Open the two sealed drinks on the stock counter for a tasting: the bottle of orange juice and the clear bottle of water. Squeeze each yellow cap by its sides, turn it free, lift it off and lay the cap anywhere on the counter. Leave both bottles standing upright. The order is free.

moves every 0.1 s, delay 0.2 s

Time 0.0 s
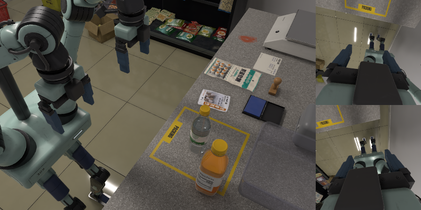C548 R448620348500600500449500414094e383598348 L482620401500600500449500414094e434599445

hold
R500496500e500497498 L500496500e500496500
R501488499e500488495 L501488499e501488501
R502478499e500477491 L502478499e501476502
R503471498500500499500e499468488 L503471498500500499500e502468504
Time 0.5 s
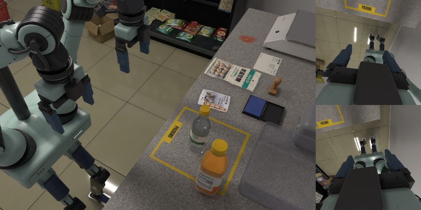C548 R448620348500600500449500414094e383598348 L482620401500600500449500414094e434599445

R503471499e497464486 L503470498e501464506
R501476499500500500500e495466485 L501476500500500500500e500467508
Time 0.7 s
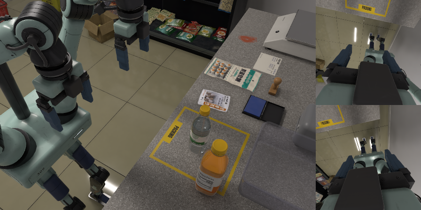C548 R448616348500600500449500414094e383593346 L482616401500600500449500414094e435594445

R498485501e495476487 L498486501500500501500e499477507
R497494502500500501500
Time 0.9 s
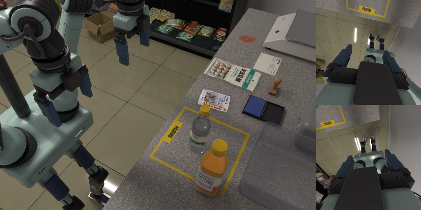C548 R449611348501600500449500414094e383587344 L483611400501600500449500414094e435588446

hold
L497499502
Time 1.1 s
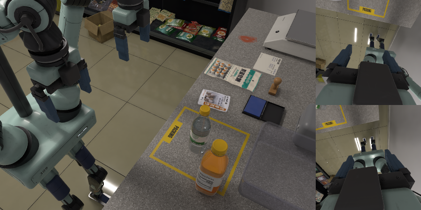C548 R449609348500600500449500414094e382584342 L482609400500600500449500414094e435585447

hold
L500499500
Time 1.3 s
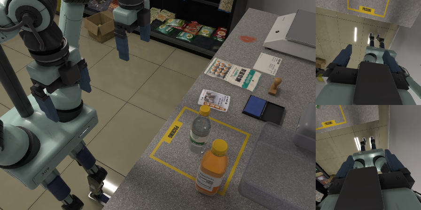C548 R449609348500600500449500414094e382584342 L482609400500600500449500414094e435585447

hold
R502500499
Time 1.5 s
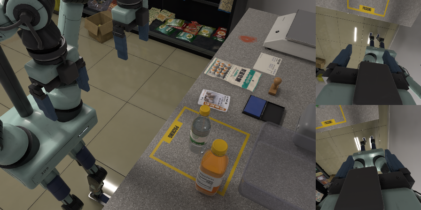C548 R448609348500600500449500414094e382584342 L481609401500600500449500414094e435585447

R505505501501499498500 L502501501500504500500
R511511504501496495500 L506502503500509500493
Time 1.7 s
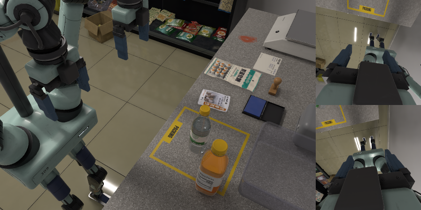C548 R448609348500600500449500414094e382584342 L482609401500600500449500414094e435585447

R524524507502492490500 L515504506500519500500
R537537511503488484500 L523506508500529500495
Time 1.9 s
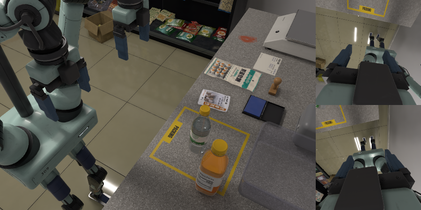C548 R449609348501600500449501414094e381584342 L482609401500600500447500415091e435585447

R549548515503485479500 L530509511500539500500
R556555517503482476500 L534511513500545500495
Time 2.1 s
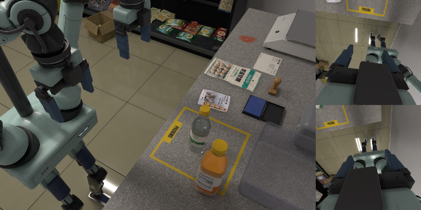C548 R451612349504600501452503412094e381584341 L483609402500600500442500419087e435585447

R560559519502481474500 L537511514500548500500
R562560520502481472500 L538511514500550500495
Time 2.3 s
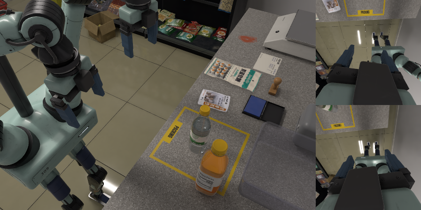C548 R458619351514599504459509409094e379584340 L488611403500600500427500431082e437586446

R563560520501481471500 L537511513500549500500
R562560520499482471500 L535511513500547499500
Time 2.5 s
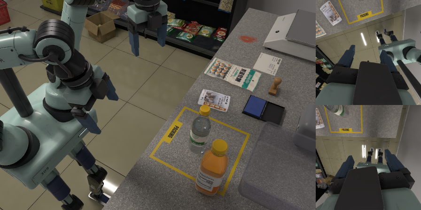C548 R468628354527596507471515406094e379584339 L493612405500600500412499453077e439586445

R562560520498483470500 L529509511500539499500
R561559520496483470500 L523507509500530499500
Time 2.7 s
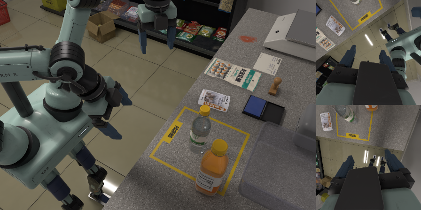C548 R480640358543589512486520403094e382585339 L501614408499600500401499484072e444588442

R561558519495484469500 L515504505500519499500
R560558519494485469500 L508502503501510500503
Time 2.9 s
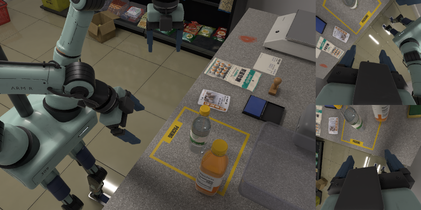C548 R488648360552584515496520402094e384586339 L505616409499600500400499502072e445589442

R558556519494487470500 L503501501
R555554518494488471500 L501501500500502500495
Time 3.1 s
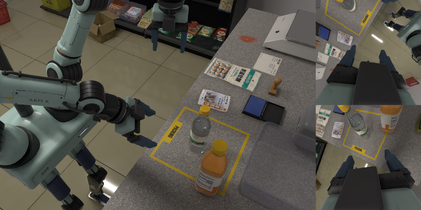C548 R498657364564575518508517402094e391588338 L508617411500600500401500515072e447590441

R546545516494490475500
R535534513495492481500
